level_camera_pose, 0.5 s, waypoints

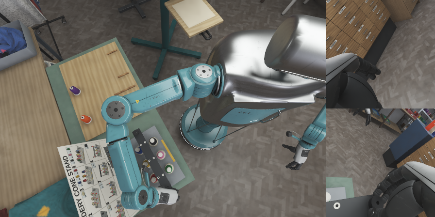R -1 742 -133, -1 100 0, 96 1 -28, 19, tips 14 30 124, 22 64 125, 4 64 125. L 681 942 9, 0 100 0, 2 0 100, 96, tips 15 12 123, 21 -106 124, 4 -106 125. Base. Camera 928, -3 95 31, 100 3 0
R500685217499600500596501472019t500500500i500500500m500500500 L670736252500600500502500600096t500500500i500500500m500500500 B500500500

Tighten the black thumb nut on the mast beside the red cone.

R500685217500600500544500410005t502514496i499491497m500495498 L670735252
